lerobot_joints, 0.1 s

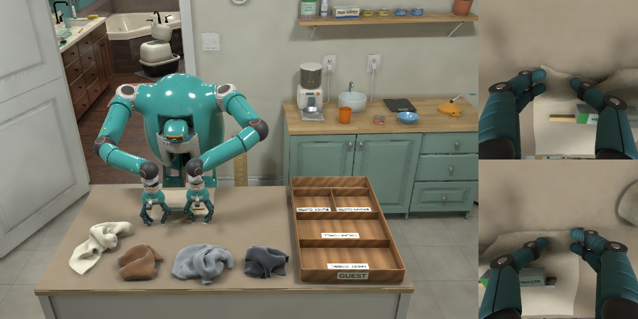R joints 86 24 -60 68 68 -92 143, 550 -17 817, 1 0 -100, 8 -100 0, 32, tips 0 -25 145, 12 25 146, -12 25 146. L joints 91 51 -81 89 -94 76 -27, 526 156 817, 1 0 -100, 9 -100 0, 34, tips 0 26 145, 12 -25 146, -12 -26 146. Torso joints 446. Base. Camera 1940 464 1878, -87 -9 -48, -8 100 -3
{"right_j1.pos": 85.6, "right_j2.pos": 24.1, "right_j3.pos": -59.6, "right_j4.pos": 68.0, "right_j5.pos": 68.2, "right_j6.pos": -91.9, "right_j7.pos": 142.9, "right_grip.pos": 26, "right_thumb_x.pos": 0.0, "right_thumb_y.pos": -24.7, "right_thumb_z.pos": 144.9, "right_index_x.pos": 11.5, "right_index_y.pos": 25.0, "right_index_z.pos": 146.2, "right_middle_x.pos": -11.5, "right_middle_y.pos": 24.7, "right_middle_z.pos": 146.0, "left_j1.pos": 91.4, "left_j2.pos": 51.5, "left_j3.pos": -81.3, "left_j4.pos": 89.1, "left_j5.pos": -94.0, "left_j6.pos": 75.8, "left_j7.pos": -27.0, "left_grip.pos": 27, "left_thumb_x.pos": 0.0, "left_thumb_y.pos": 25.6, "left_thumb_z.pos": 144.9, "left_index_x.pos": 11.5, "left_index_y.pos": -25.2, "left_index_z.pos": 146.2, "left_middle_x.pos": -11.5, "left_middle_y.pos": -25.6, "left_middle_z.pos": 145.9, "t1.pos": 445.9, "forward.pos": 0.0, "left.pos": 0.0, "turn_left.pos": 0.0}

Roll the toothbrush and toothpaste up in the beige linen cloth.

{"right_j1.pos": 85.6, "right_j2.pos": 23.9, "right_j3.pos": -59.7, "right_j4.pos": 67.8, "right_j5.pos": 68.1, "right_j6.pos": -91.8, "right_j7.pos": 142.9, "right_grip.pos": 0, "right_thumb_x.pos": 0.0, "right_thumb_y.pos": -1.7, "right_thumb_z.pos": 135.9, "right_index_x.pos": 11.5, "right_index_y.pos": 6.0, "right_index_z.pos": 140.2, "right_middle_x.pos": -11.5, "right_middle_y.pos": 5.7, "right_middle_z.pos": 140.0, "left_j1.pos": 91.4, "left_j2.pos": 51.3, "left_j3.pos": -81.3, "left_j4.pos": 89.0, "left_j5.pos": -94.0, "left_j6.pos": 75.6, "left_j7.pos": -26.9, "left_grip.pos": 21, "left_thumb_x.pos": 0.0, "left_thumb_y.pos": 21.6, "left_thumb_z.pos": 145.9, "left_index_x.pos": 11.5, "left_index_y.pos": -21.6, "left_index_z.pos": 146.3, "left_middle_x.pos": -11.5, "left_middle_y.pos": -21.8, "left_middle_z.pos": 146.0, "t1.pos": 445.5, "forward.pos": 0.0, "left.pos": 0.0, "turn_left.pos": 0.0}
